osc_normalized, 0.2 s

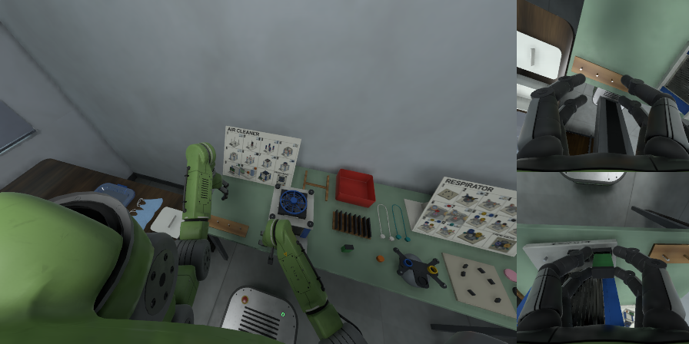R 354 38 87, 17 7 -98, -9 99 6, 29, tips 18 -22 147, 18 22 147, -18 23 147, -18 -23 147. L 437 323 210, 0 0 -100, 37 -93 0, 51, tips 18 33 147, 18 -33 147, -18 -33 147, -18 33 146. Base. Head 17 52. Camera 104 24 887, 59 18 -78, 30 -96 0

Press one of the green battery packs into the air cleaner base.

[-0.007, -0.010, -0.010, 0.000, 0.000, 0.000, 0.54, 0.000, 0.000, 0.000, 0.000, 0.000, 0.000, 0.000, 0.000, 0.000, 0.000, 0.000, 0.000, 0.000, 0.000, 0.000, 0.000, 0.000, 0.000, 0.20, 0.000, 0.000, 0.000, 0.000, 0.000, 0.000, 0.000, 0.000, 0.000, 0.000, 0.000, 0.000, 0.000, 0.000, 0.000, 0.000, 0.000]
